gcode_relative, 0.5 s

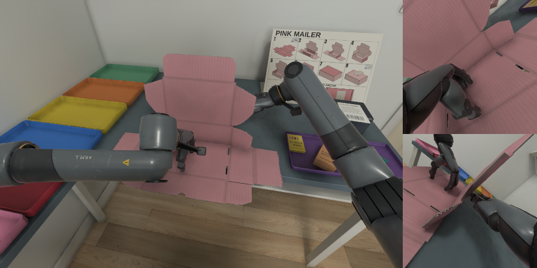R 675 -48 827, 2 25 -97, 7 97 25, 28, tips 57 103 74, 33 142 96, 6 153 102, -22 145 97. L 516 120 799, 2 0 -100, -100 4 -2, 58, tips 17 -9 123, 27 -84 125, 6 -83 125, -16 -84 121. Base. Head 9 41. Camera 131 12 1243, 74 11 -66, 15 -99 0

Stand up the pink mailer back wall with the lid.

T1 G91 G1 X-27.7 Y2.5 Z4.6 A0.4 B-0.1 C1.5 S29.0
T2 G91 G1 X0.0 Y0.0 Z0.0 A0.0 B0.0 C0.0 S60.0
T2 M100 (thumb) -0.1 -0.8 0.9
T2 M100 (index) -0.2 1.1 0.3
T2 M100 (middle) 0.0 -1.1 -0.4
